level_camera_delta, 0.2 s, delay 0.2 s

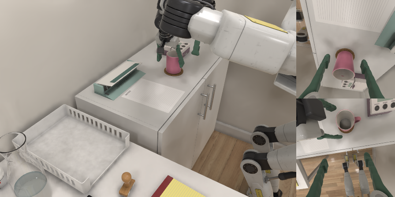R 239 486 1040, 0 100 0, 52 0 85, 124. L 109 585 1093, 17 94 30, -87 0 50, 106. Camera 1469, 0 60 80, 100 0 0

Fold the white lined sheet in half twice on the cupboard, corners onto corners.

R500500500 L460506423484500509487
